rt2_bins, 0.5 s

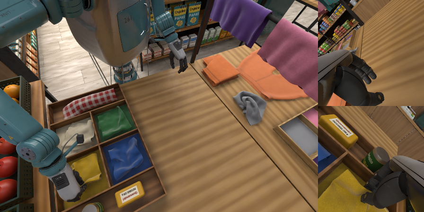R 380 -643 794, 0 0 -100, 84 -54 0, 0, tips 14 34 125, 21 48 125, 4 50 126. L 395 8 852, 9 -2 -100, -97 22 -9, 31, tips 15 -24 124, 21 -70 125, 4 -70 125. Base. Camera 602 -534 1379, -26 47 -85, 84 53 4

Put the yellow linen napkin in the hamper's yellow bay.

0 131 126 123 128 128 128 255 128 128 128 128 128 128 128 128 128 128 128 128 128 128 128 173 128 128 128 128 128 128 128 128 128 128 128 128
